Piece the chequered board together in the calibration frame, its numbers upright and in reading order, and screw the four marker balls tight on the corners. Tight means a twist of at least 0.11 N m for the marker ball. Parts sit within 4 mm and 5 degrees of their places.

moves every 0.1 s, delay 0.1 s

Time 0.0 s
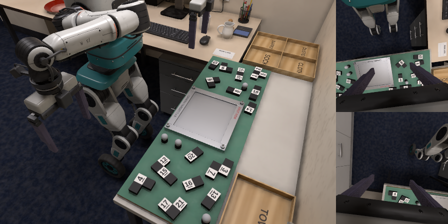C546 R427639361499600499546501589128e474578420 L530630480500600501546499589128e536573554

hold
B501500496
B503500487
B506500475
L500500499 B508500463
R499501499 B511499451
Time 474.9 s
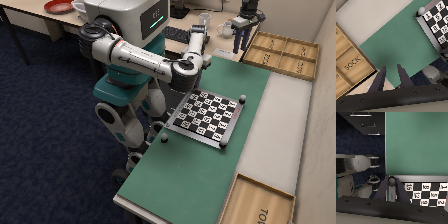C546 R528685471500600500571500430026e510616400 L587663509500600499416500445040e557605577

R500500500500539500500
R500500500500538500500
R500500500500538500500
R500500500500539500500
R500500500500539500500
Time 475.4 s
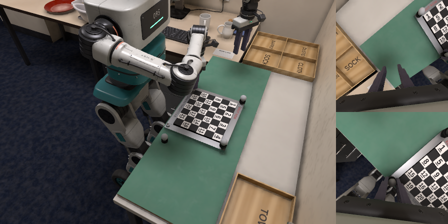C546 R528685472500600500505500400026e509620400 L587663509500600499416500445040e557605577

R500500500500539500500
R500500500500539500500
R500500500500539500500
R500500500500539500500
R500500500500539500500
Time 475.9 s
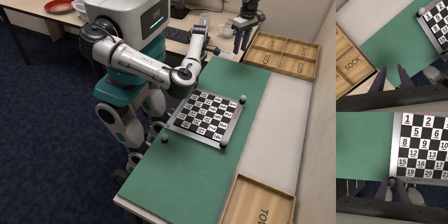C546 R529686473500600500436500423026e508624401 L587663509500600499416499445040e557605577

R500500500500539500500
R500500500500539500500
R500500500500531500500
R500500500500516500500
hold
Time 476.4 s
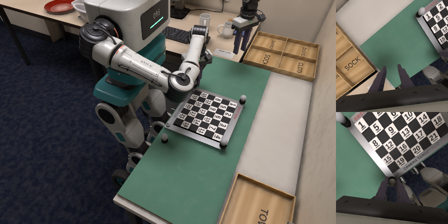C546 R529686473500600500402500478026e507628401 L587663509500600499416500445040e557605577

hold
R500500500500500500515
hold
hold
hold
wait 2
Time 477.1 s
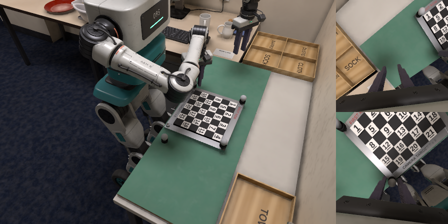C546 R529686473500600500402500480041e507628401 L587663509500600499416500445040e557605577

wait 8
R500500500500494500500
R500500500500482500500
R500500500500473500500
R500500500500470500500
R500500500500470500500
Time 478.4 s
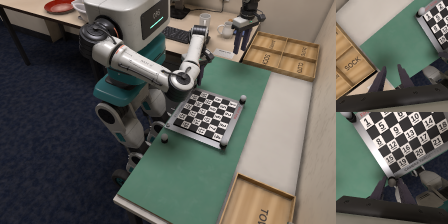C546 R529686473500600500410500457041e507626401 L587663509500600499416500445040e557605577

R500500500500470500500
R500500499500470500500
R500500499500470500500
R500500500500470500500
R500500500500470500500
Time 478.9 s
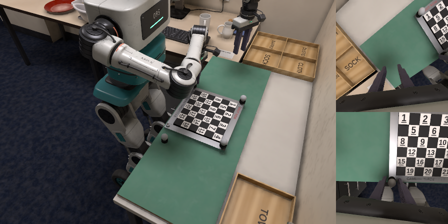C546 R528686472500600500453500412041e509622400 L587663509500600499416500445040e557605577

R500500500500470500500
R500500500500470500500
R500499500500470500500
R500500500500470500500
R501500500500470500500
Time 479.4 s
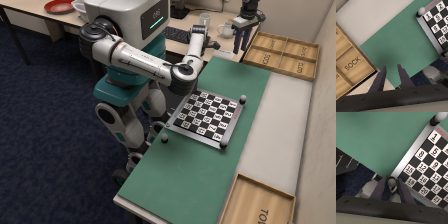C546 R528685472501600500509500400041e510618400 L587663509500600499416500445040e557605577

R501500500500470500500
R500500500500470500500
R499500501500470500500
R500500500500470500500
R500500500500470500500
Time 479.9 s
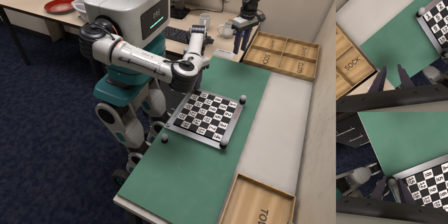C546 R528686471501600500563499422041e510615400 L587663509500600499416500445040e557605577

R500500500500470501500
R500500500500470501500
R501500500500470500500
R500500500500470500500
R500500500500470500500
